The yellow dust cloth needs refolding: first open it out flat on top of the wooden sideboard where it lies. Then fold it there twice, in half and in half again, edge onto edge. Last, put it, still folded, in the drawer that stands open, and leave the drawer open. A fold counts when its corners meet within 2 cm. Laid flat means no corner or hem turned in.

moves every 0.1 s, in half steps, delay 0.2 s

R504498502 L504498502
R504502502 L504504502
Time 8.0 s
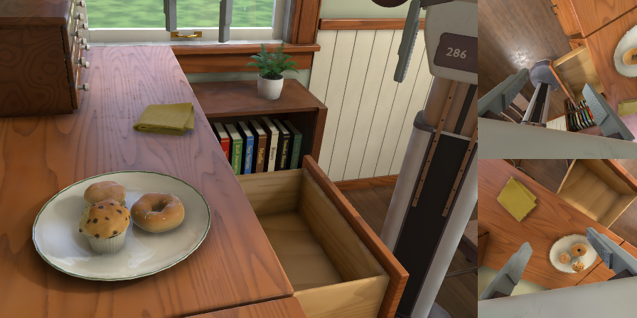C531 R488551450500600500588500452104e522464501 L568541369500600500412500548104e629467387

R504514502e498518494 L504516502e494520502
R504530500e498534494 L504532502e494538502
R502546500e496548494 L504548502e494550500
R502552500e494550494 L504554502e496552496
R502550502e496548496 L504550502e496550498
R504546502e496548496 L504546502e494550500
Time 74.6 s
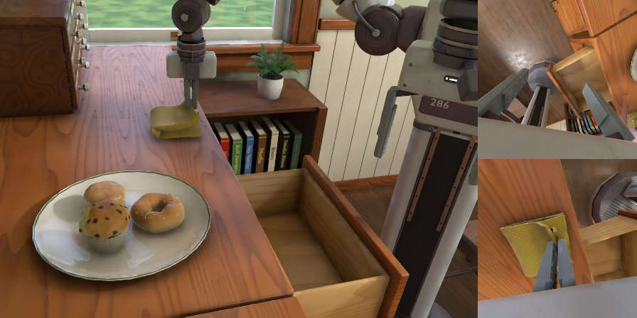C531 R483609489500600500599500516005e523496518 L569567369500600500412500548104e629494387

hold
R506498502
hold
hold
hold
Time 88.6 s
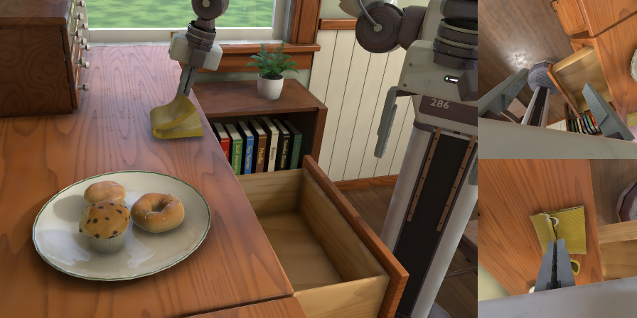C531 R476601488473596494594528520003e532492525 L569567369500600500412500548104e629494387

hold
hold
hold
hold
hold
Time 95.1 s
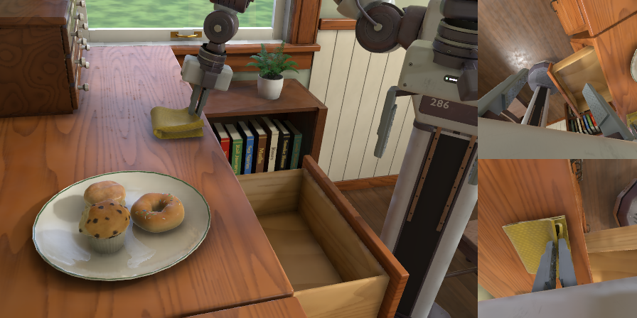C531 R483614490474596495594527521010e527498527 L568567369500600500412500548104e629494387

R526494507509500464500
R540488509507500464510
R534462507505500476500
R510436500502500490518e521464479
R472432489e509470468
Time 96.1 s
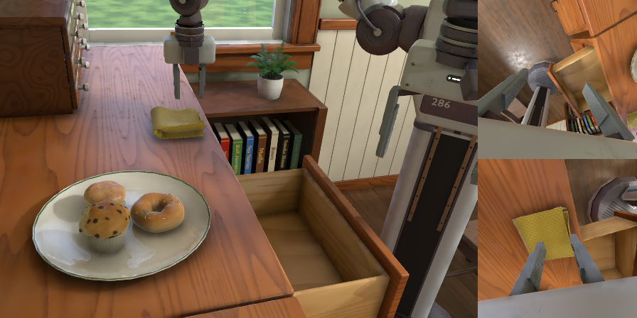C531 R479600487500600500598500521044e526492515 L569567369500600500412500548104e629494387

hold
R504496502
hold
R500500500
L502496502
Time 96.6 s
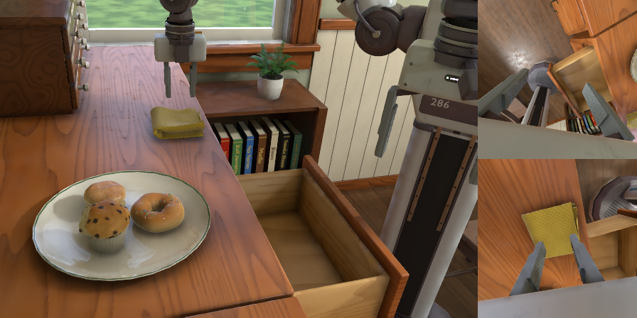C531 R476599486500600500598500521044e524493513 L569567369500600500412500548104e629494387

Re492500494 L504492502e494496502
R504498502 L504486502e494490502
Re486496496 L504484502e494486500
Re486496496 L504480502e494484502
Re484494496 L504478502e494480502
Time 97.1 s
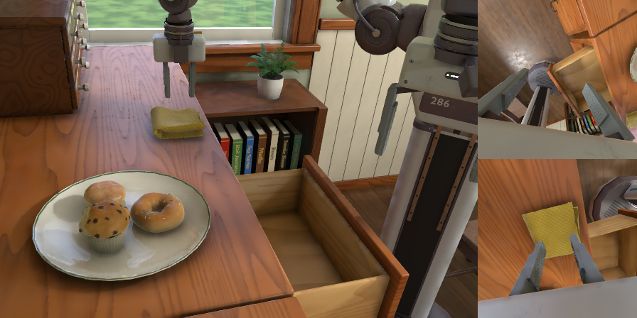C531 R476599486500600500598500521044e524492513 L568566369500600500412500548104e629492387

R502498500500500500500e484492496 L504472500e494476504
Re482492497 L504468500e494472502
Re480490499 L504466502e494470502
R504498502e480490499 L504464502e494468502
R504500502e478490499 L504462502e492466502
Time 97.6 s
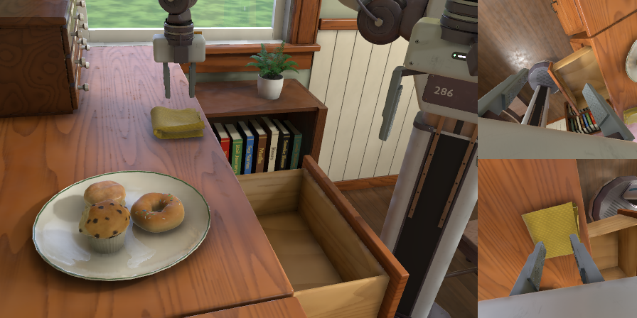C531 R476599486500600500598500521044e520489513 L568559369500600500412500548104e629484387

Re478488497 L504458502e492462502
Re476488497 L504456502e492460502
Re476488497 L504454502e494458504
Re478490497 L504452502e492456504
Re478490497 L504450502e492456506
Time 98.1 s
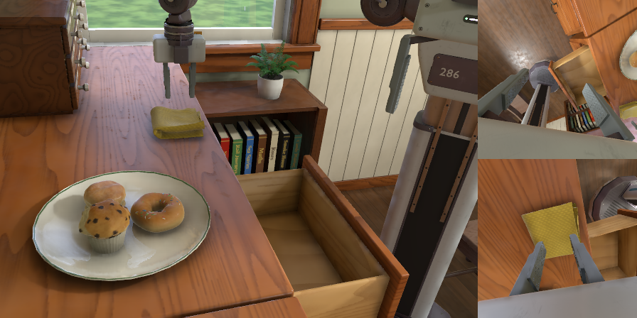C531 R476600486500600500598500521044e515485514 L569549369500600500412500548104e629474387

Re478490497 L504450502e492456506
Re478492497 L504450502e492456506
Re480492497 L504448502e492456506
Re480494499 L504448500e492456506
Re480494499 L504450502e492456506
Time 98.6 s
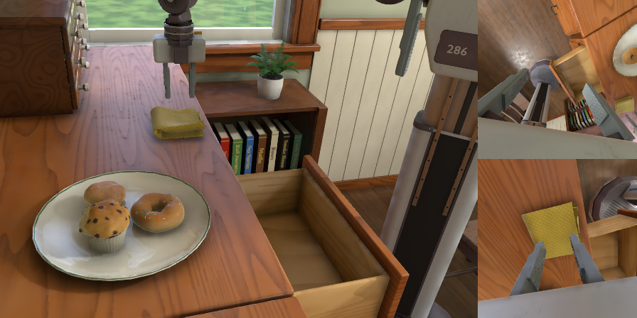C531 R476600486500600500598500521044e511482514 L568538369500600500412500548104e629464388

Re482494499 L504450502e492456504
Re482496499 L504452502e492456504
Re484496498 L504452502e492458502
Re484498498 L504454502e492458502
Re486498500 L504458502e494458500
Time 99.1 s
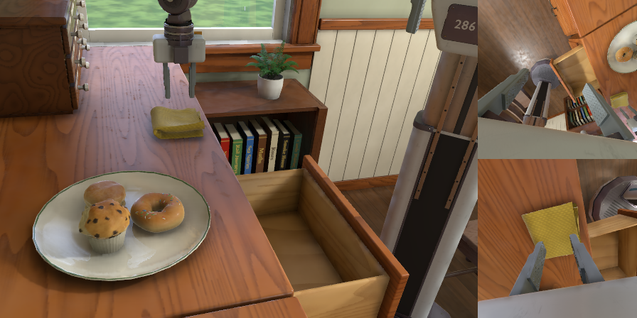C531 R476600486500600500598500521044e507480514 L568526369500600500412500548104e629453388

R504496502e488500502 L506460502e494460498
Re490502502 L506462502e494462498
Re492504502 L504464502e492468502
Re492504502 L504466502e492470504
Re494504502 L504470502e492476504
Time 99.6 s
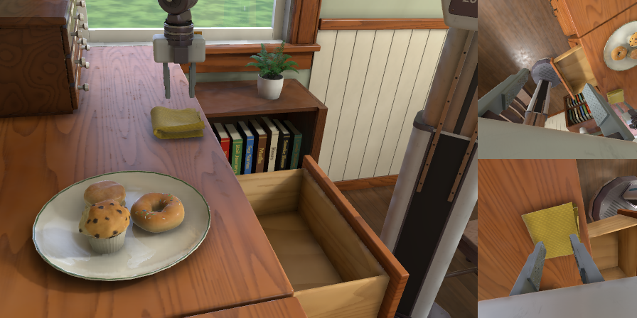C531 R476600486500600500598500521044e504479514 L568515369500600500412500548104e629441387

Re496504502 L506474502e492478504
Re496506502 L506478502e492484504
R504494500 L506480502e492486506
L504484502e492490506
R504494502 L504490502e492494506
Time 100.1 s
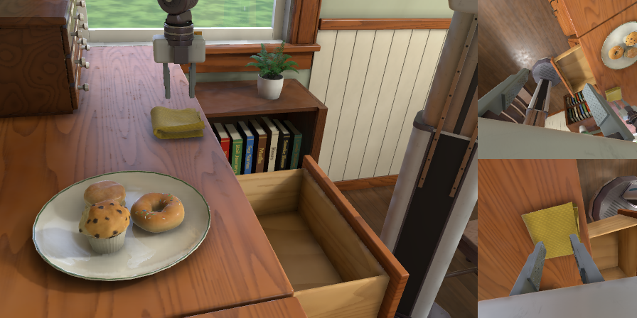C531 R476600486500600500598500521044e503479515 L568508369500600500412500548104e629434387

L504494502
hold
hold
hold
Re502510510
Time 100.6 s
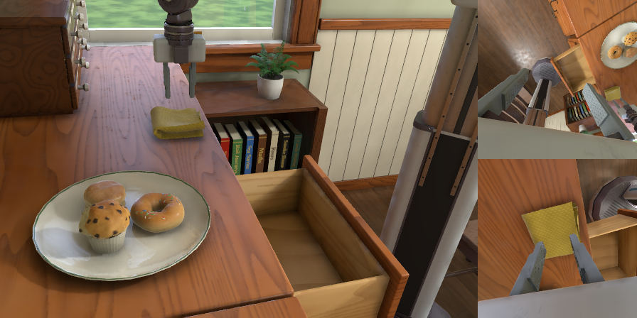C531 R476600486500600500598500521044e503479515 L568506369500600500412500548104e629432387

Re505524520
Re507536528
Re509540530
Re509536526
Re509532520
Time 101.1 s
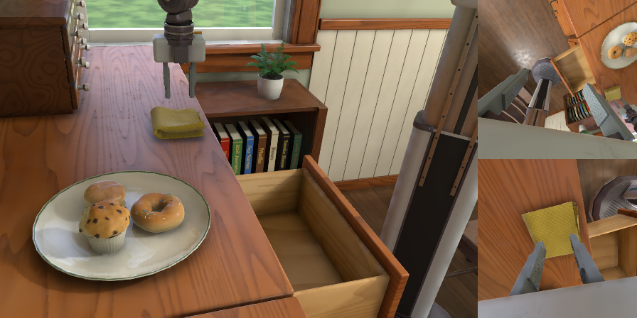C531 R475599486500600500598500521044e504483520 L568506369500600500412500548104e629432387

hold
Re504524510 Le490502506
hold
hold
Re500520506
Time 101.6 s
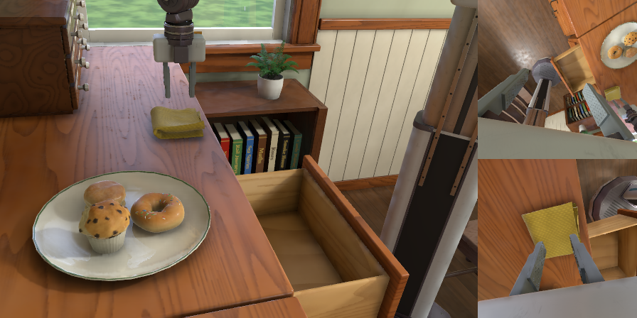C531 R476599486500600500598500521044e505487522 L568506369500600500412500548104e629432387

hold
hold
R504498502
hold
Re502516502 Le492504502
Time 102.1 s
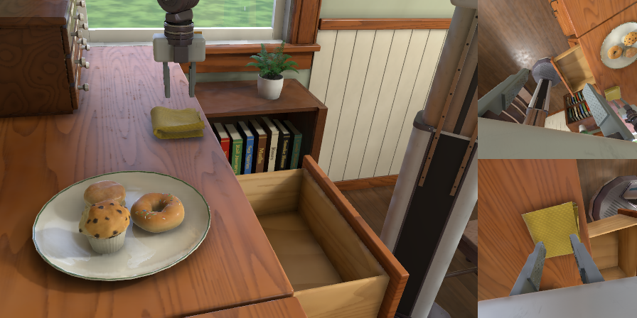C531 R476599486500600500598500521044e506489524 L568506369500600500412500548104e629432387

hold
hold
hold
R488508498502500494500
R472518491502500490500e485552458 Le490504504
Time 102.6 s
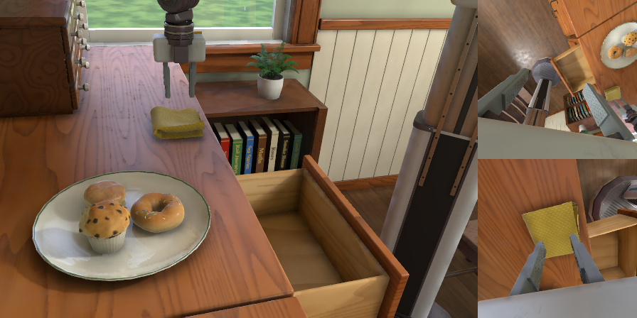C531 R476599486500600500598500521044e506490524 L568506369500600500412500548104e629432387

R459528483504500484500e476568429
R449532480503498482500e473570401
R459532479504498484500e477564397
R478532491504500490500e485548414
R492532496502500496500
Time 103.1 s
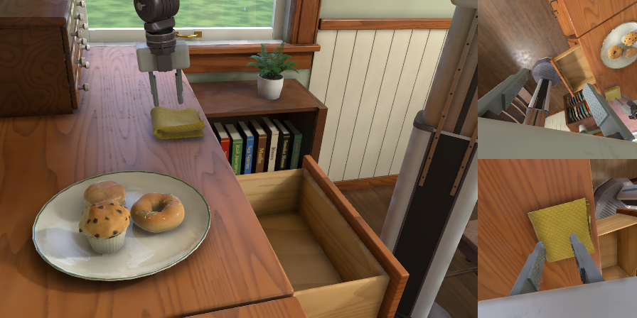C531 R468605484510599502597490522044e502501513 L568506369500600500412500548104e629433387

R498532500
R504532504
R504530502
R504520502
hold
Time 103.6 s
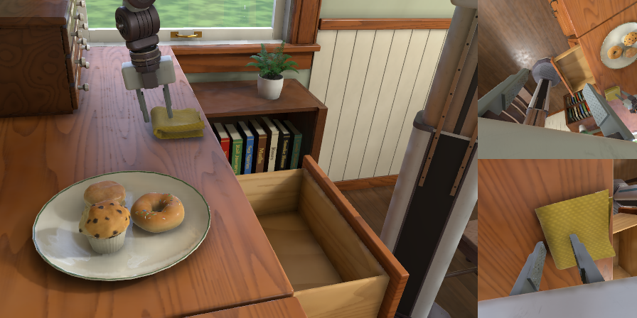C531 R464614482515599503596484522044e501511500 L569506369500600500412500548104e629432387

L504500500
hold
hold
hold
R510502502500500500460
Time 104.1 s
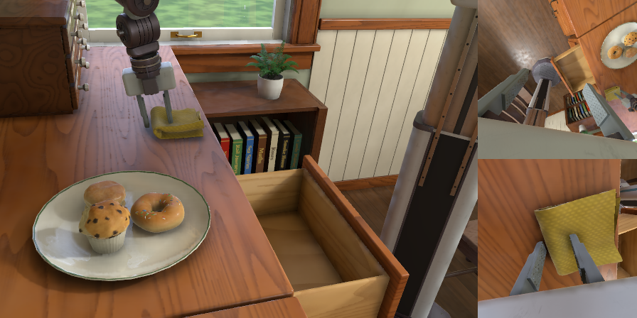C531 R464616482515599503596484522044e501512499 L568506369500600500412500548104e629432387

R514504502500500500460
R520504503500500500460
R520504505500500502490
R518502505500500502490
R516502504500500500490
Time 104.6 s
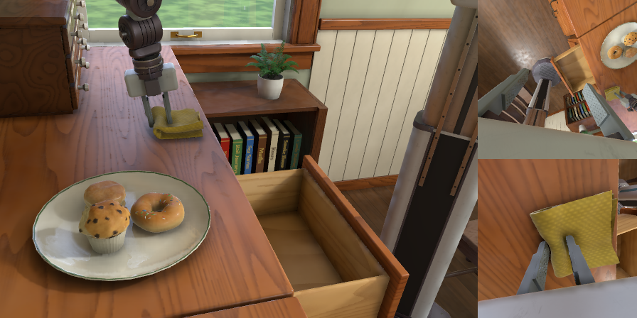C531 R466617483515599503596484522024e501511502 L568506369500600500412500548104e629432387

R510500502500500500490
R506500502500500500492
R504500502500500500493
R504498502500500500494
R506484502500500500494
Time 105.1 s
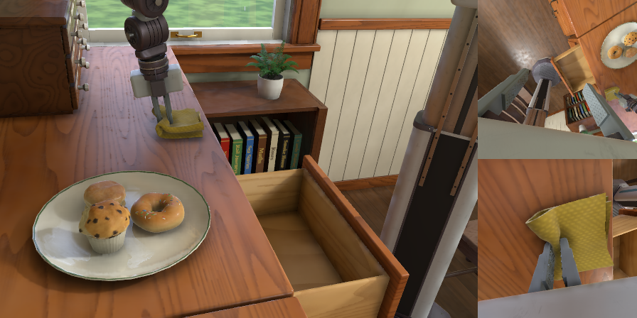C531 R468617483515599504596485521012e502510503 L568506369500600500412500548104e629432387

R508470502500500500495
R510464502
R510466502
R508478502
hold
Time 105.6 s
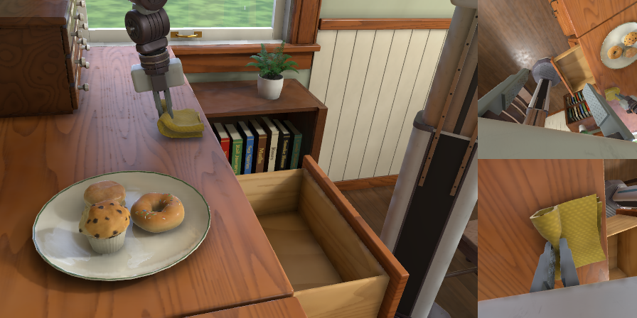C531 R469612483515599504596484521010e502506507 L568506369500600500412500548104e629432387

hold
hold
hold
hold
hold
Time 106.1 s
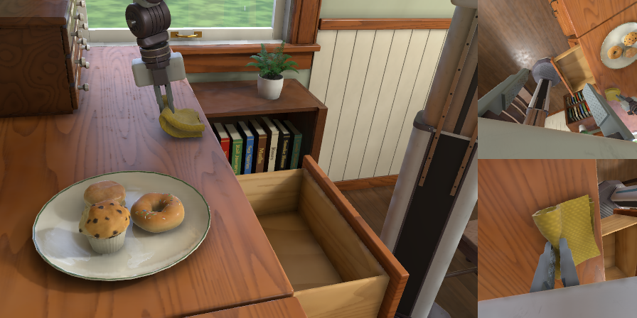C531 R470611483515599504596484521010e502506508 L568506369500600500412500548104e629432387

hold
hold
hold
R514476502498494504500
R524454501496490508500
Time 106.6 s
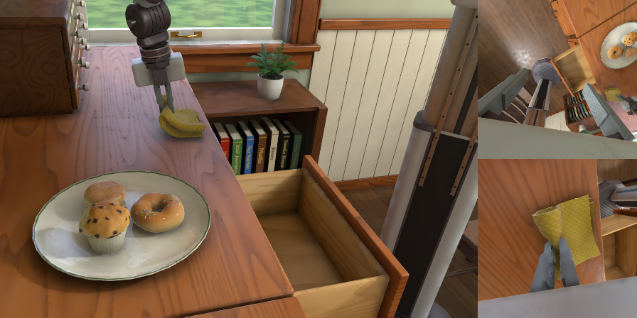C531 R470611483515599504596484521010e502506508 L568506369500600500412500548104e629432387

R534430503494484514500
R542420501494482514500
R550420494494478516500
R558428486492474514500
R575450472492456504500
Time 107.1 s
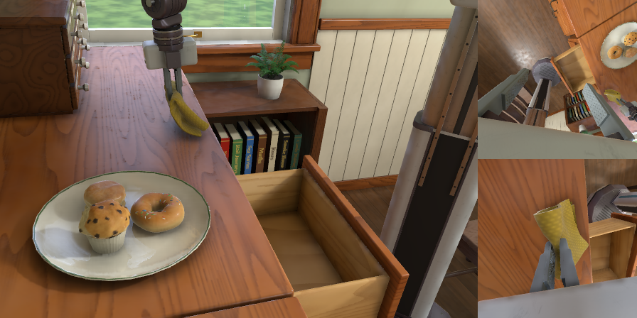C531 R475599483507600502595493530010e504495520 L568506369500600500412500548104e629432387

R593472459492436496500
R605494449494424490500
R608504447494424490500
R610508445496424488500
R612508447494424488500
